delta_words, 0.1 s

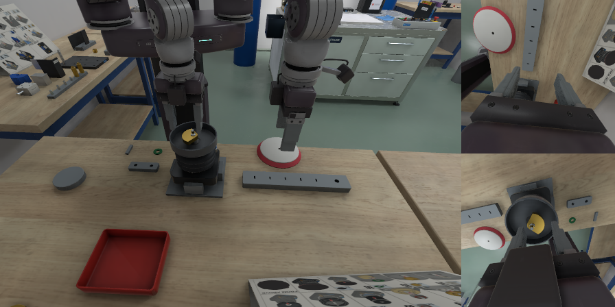R -104 306 434, -1 100 1, -100 -1 6, 54. L 126 287 374, 0 100 0, -5 0 -100, 70. Base. Camera 499, 1 68 73, 100 -2 0

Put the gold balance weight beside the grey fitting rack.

R down 14 tipaway 0 L right 0 B500500500
